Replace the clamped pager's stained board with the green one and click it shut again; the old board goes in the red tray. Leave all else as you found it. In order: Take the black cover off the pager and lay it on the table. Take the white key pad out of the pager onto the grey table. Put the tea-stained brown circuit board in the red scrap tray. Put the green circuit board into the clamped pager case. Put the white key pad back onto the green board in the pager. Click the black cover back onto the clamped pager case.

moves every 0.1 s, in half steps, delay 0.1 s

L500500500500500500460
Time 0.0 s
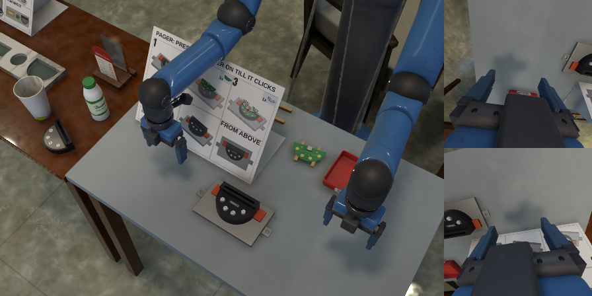C556 R455773431500600500418500557094e502715495 L562760364501600500418500557094e599719433

R499496498 L497500503500502500460
R495492494 L491500508500508500460
R491484489 L479500515500516500460
R485474481 L466502523500524500460
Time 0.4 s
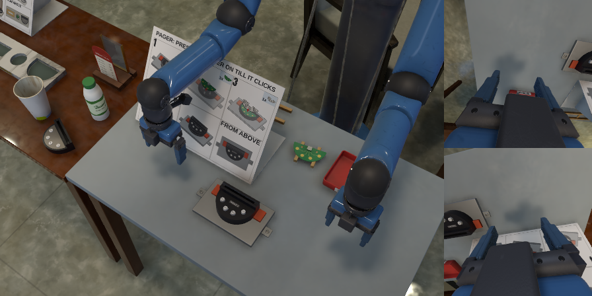C556 R454771429500600500418500557094e501714493 L559760366501600500422500562061e598719434

R481464473 L458502529500532500500
R478456468 L453502532500536500500
R476450463 L450502533500536500500
R476444461 L450504533500536500500
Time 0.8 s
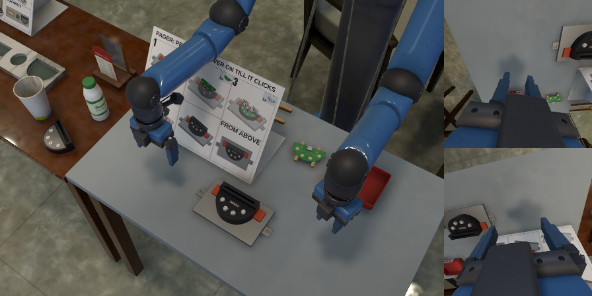C556 R449762422500600501418500557094e496707486 L549760373501600500440501580036e595719437

R479440465 L451504531500538500500
R480440469 L450502533502538501500
R481440471 L452502534502536501500
R483438474 L453504532499536502500
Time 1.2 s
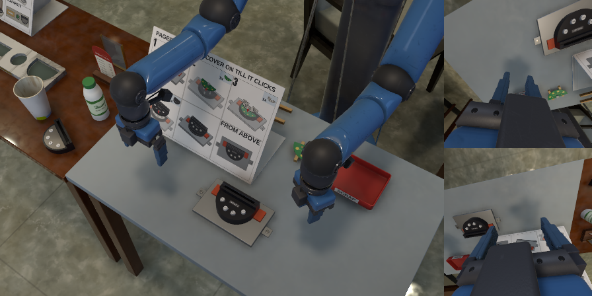C556 R444748415500600501418500557094e491697479 L538761380501600500466500594036e590718439

R484438476 L453504532499536502500
R485436479 L452502534500536500500
R487436481 L450500533500536500500
R487438481 L448500532500536500500
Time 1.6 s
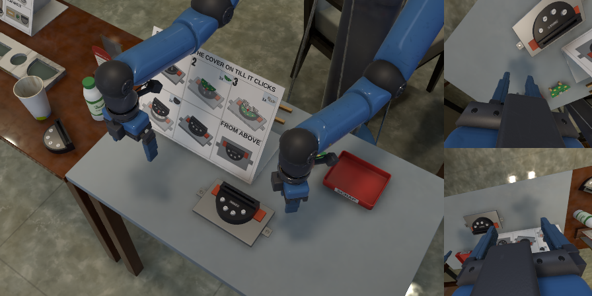C556 R441734410500600500418500557094e487688473 L528762388501600500493500600036e585717441

R488446486 L450502533500538500500
R489458488 L454502534500538500500
R492472491 L454500534499536502500
R495480494 L452500536501536502500
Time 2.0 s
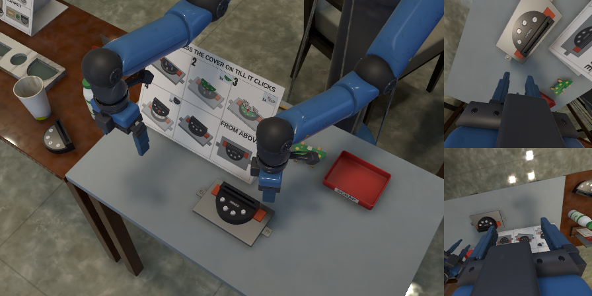C556 R438725407500600500418500557094e484681470 L517762395501600499522501597036e580715443

R499490498 L450500533502536501500
L451500531500536500500
L458502529500532500500
L465502525500526500500
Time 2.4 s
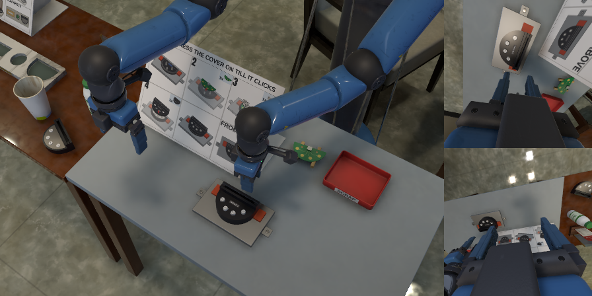C556 R438724407500600501418500557094e484680470 L507763402501600500548500588036e574712444

L473500519500520500500
L484498512499512502500
L493498504499506502500
hold
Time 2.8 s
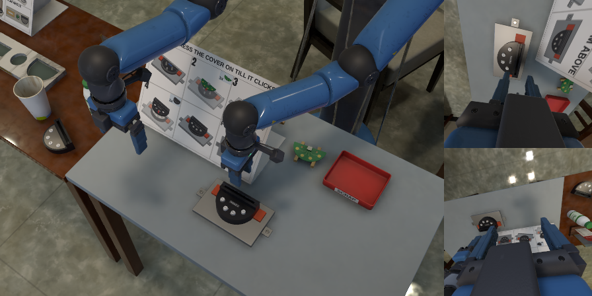C556 R438724407500600500418500557094e484680470 L503763405500600499557500582036e571710445

hold
hold
R499504502 L499506502
R499516502e500518500 L499518502e500518500
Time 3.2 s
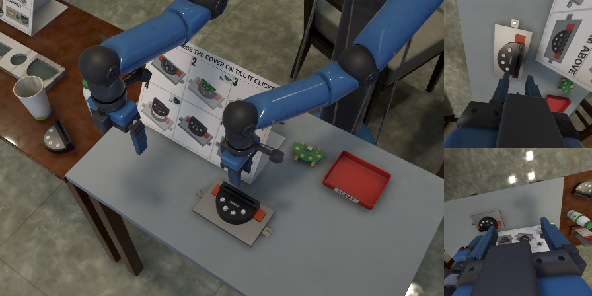C556 R438724407500600500418500557094e484680470 L502764405500600499557500582036e571710445

R500534500e500536500 L502534501e500536500
R500546500e500544500 L502546501e500544500
R501548498e500542500 L500550500e500540500
R500544500e500540500 L500544500e500538500
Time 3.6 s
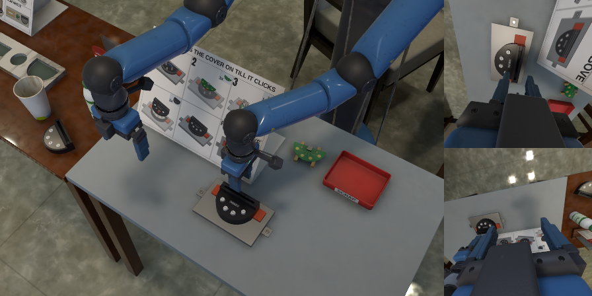C556 R438734407500600501418500557094e484688470 L502773405500600499557500582036e571719445

R500538500e500540500 L500536500e498538499
R500536500e500540500 L500534500e498540499
R502530501e500540500 L500532500e498540499
R502518501e500528500 L500518500e498530499
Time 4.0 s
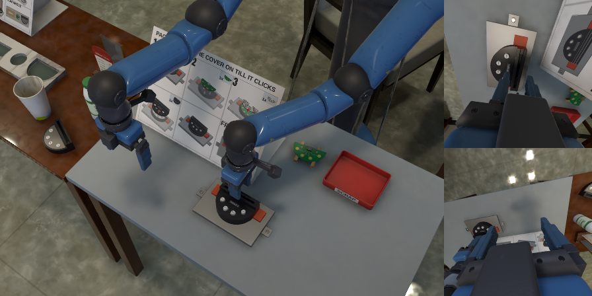C556 R438742407500600500418500557094e484697470 L502781405500600499557500582036e571728445

R500504500
hold
hold
hold
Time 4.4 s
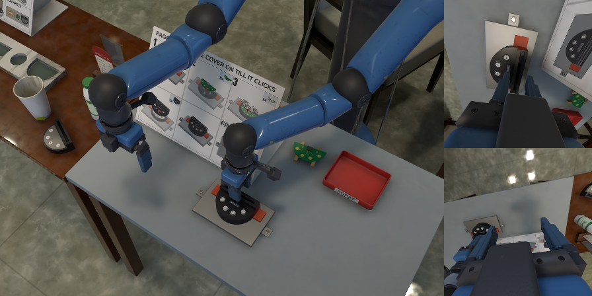C556 R438742407500600500418500557094e484698470 L502782405500600499557500582036e571729445

L502502501
L500512500
L498522499
L498522501
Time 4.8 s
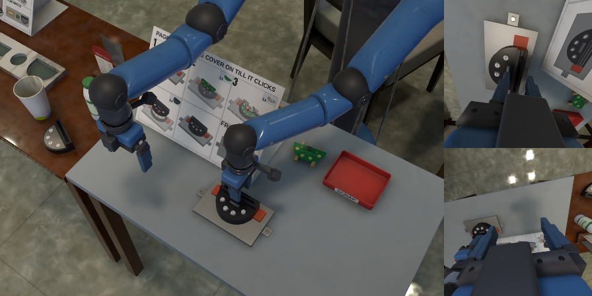C556 R438743407500600500418500557094e484698470 L502785405500600499557500582036e571729445

L498520501500502500500
L499518502
L499512502
L502506501
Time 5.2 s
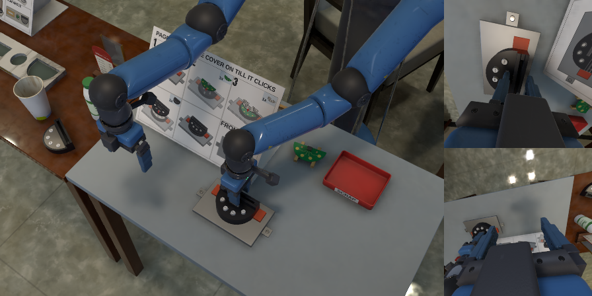C556 R438743407500600500418500557094e484698470 L502788405501600500558500582036e571729445

L502502501
hold
L500500500500500500464
hold
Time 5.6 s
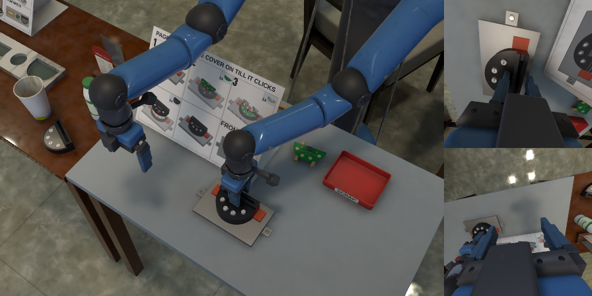C556 R438743407500600500418500557094e484698470 L502789405501600500558500582036e571729445

L500500500
hold
hold
hold
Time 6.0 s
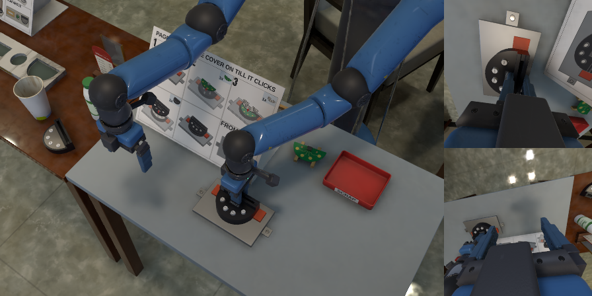C556 R438743407500600501418500557094e484698470 L502789405500600499557500582020e571729445

hold
hold
L501488502
L502476501
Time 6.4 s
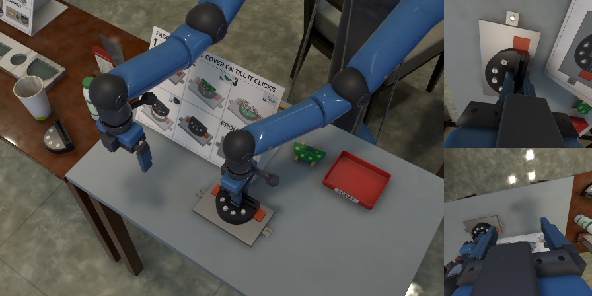C556 R438743407500600501418500557094e484699470 L502788405501600500557500582020e571729445

L502466501
L505468497
L524476482
L548486466
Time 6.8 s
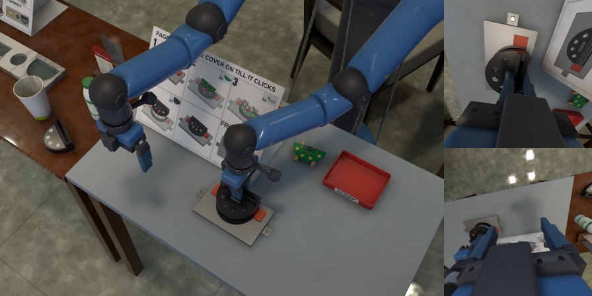C556 R438743407500600500418500557094e484698470 L504782404500600499558500582020e572730444

L566494453
L579498445
L586502443
L586504443
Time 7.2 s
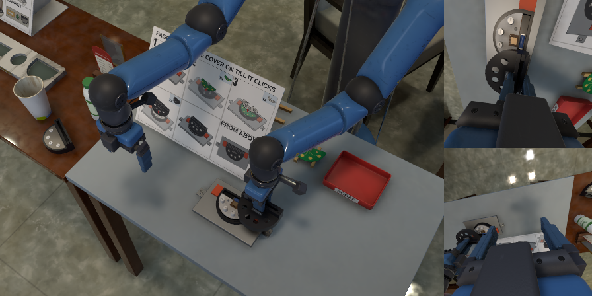C556 R438743407500600501418500557094e484698470 L521781392500600500558500582020e582735442

L583508441
L576514442
L562530454
L543540469
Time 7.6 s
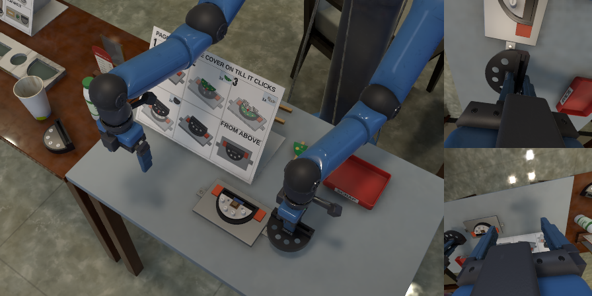C556 R438743407500600500418500557094e484698470 L537785380500600500558500582020e590737438

L523536486
L507524498
L499512502
hold
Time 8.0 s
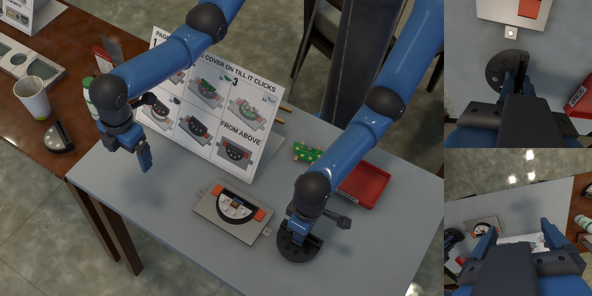C556 R438743407500600500418500557094e484698470 L540791378501600500558500582020e591737438

hold
hold
L502506501500498500500
L504512501
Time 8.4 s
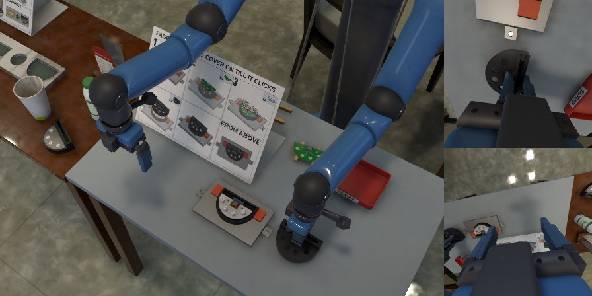C556 R438743407500600501418500557094e484698470 L540792378501600500557500582020e591737438

L502512499
L501510498500500500516
L500506500
hold
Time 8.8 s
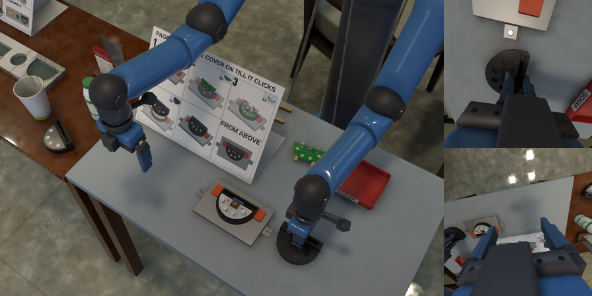C556 R438743407500600500418500557094e484698470 L541794378501600500557500582020e592737438

hold
hold
hold
hold
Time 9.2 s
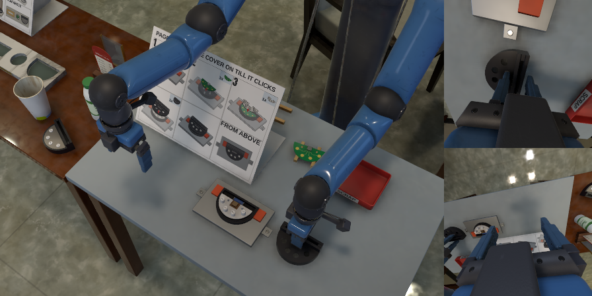C556 R438743407500600500418500557094e484698470 L541794378501600500557500582036e592738438

hold
L500482500
L493464504500500500484
L464456514
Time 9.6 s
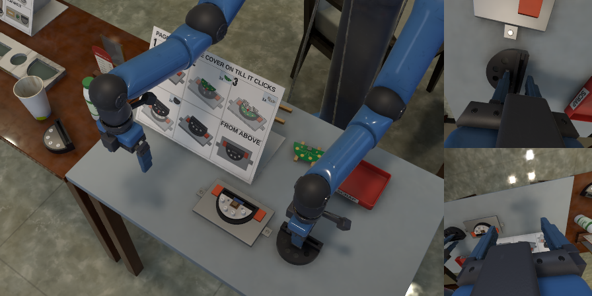C556 R438743407500600501418500557094e484698470 L540791378501600500557500582036e591737438

L434460526
L410472534
L398486540
L396492540
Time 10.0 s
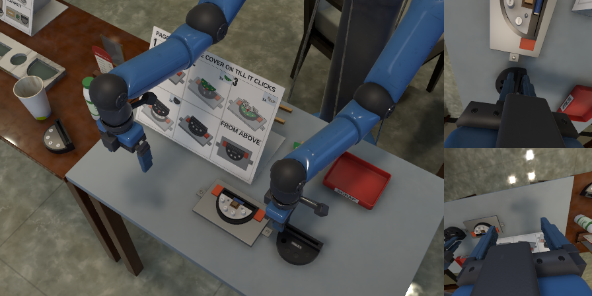C556 R438743407500600500418500557094e484698470 L522784385501600500557500582020e581732438

L401494537
L408496535
L415498533
L434500524
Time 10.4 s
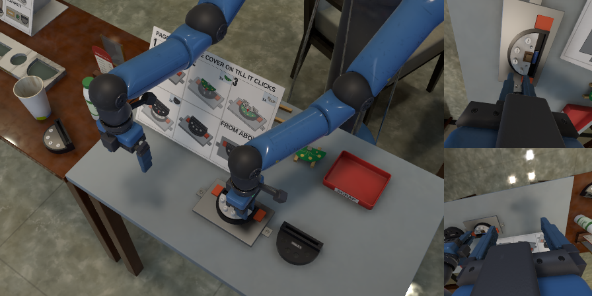C556 R438743407500600500418500557094e484698470 L501784393501600500557499582020e566721437

L457504516499500502500
L481512507
L496516501
L500510500
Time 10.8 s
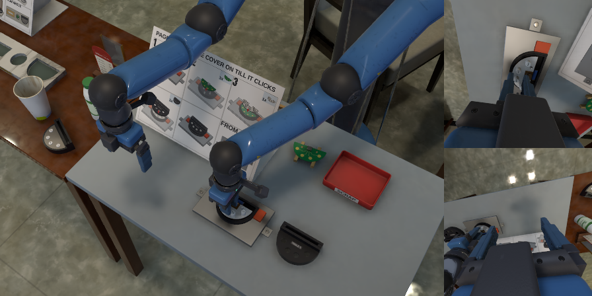C556 R438743407500600500418500557094e484699470 L495786395501600500557500582020e562717437

hold
hold
hold
L502508499
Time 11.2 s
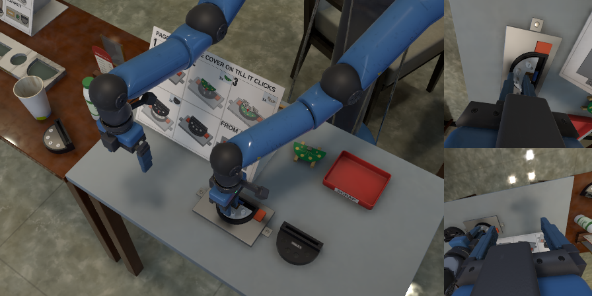C556 R438743407500600500418500557094e484698470 L495787395500600500557500582020e562717437

L502516499500502500500
L501516498
L501512498
hold
